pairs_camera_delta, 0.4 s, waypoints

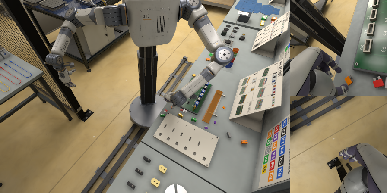R -526 -138 1166, 14 -9 99, -11 99 11, 96, tips 15 -12 123, 21 106 124, 4 106 125, -13 107 122, -28 104 102. L 185 52 1078, 2 63 78, 15 76 -63, 16, tips 15 -26 124, 15 -69 126, 7 -44 74, -10 -40 66, -21 -39 60. Base. Camera 910, -2 -63 -78

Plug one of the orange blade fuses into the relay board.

R: position x=+0 y=+0 z=+0 thumb thumb_x=+0 thumb_y=+0 thumb_z=+0 | L: position x=+1 y=+6 z=+4 rotation rx=-0.2 ry=-5.1 rz=-6.3 grip=+1 thumb thumb_x=+1 thumb_y=+0 thumb_z=+0 index index_x=+0 index_y=+0 index_z=+0 middle middle_x=+0 middle_y=+0 middle_z=+0 ring ring_x=+0 ring_y=+0 ring_z=-1 little little_x=+0 little_y=+0 little_z=+0 | base forward=+0 left=+0 turn_left=+0.0
